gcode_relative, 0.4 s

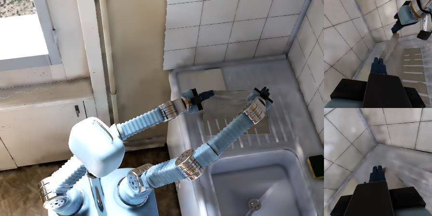R 254 -769 997, 69 -54 -48, -69 -68 -24, 2. L 282 -532 991, 37 -91 -18, -82 -22 -53, 2. Camera -719 -84 2672, 49 -12 -86, -18 -98 3

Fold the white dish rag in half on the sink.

T1 G91 G1 X-13.7 Y-0.9 Z-63.2 A1.3 B8.5 C0.2 S5.5
T2 G91 G1 X-13.7 Y-1.3 Z-61.4 A6.9 B10.5 C-0.9 S0.0
